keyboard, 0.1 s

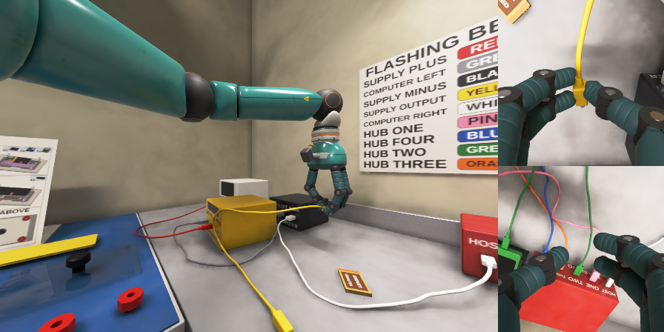R 361 -24 78, 0 100 0, -92 0 40, 21, tips 0 -19 146, 12 19 147, -12 19 147. L 178 94 386, 0 100 0, -54 0 84, 3, tips 0 9 144, 12 -10 146, -12 -11 146. Base. Head 36 0. Camera 189, 0 0 100, 100 0 0

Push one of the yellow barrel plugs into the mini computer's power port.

L> f11 s1 x3
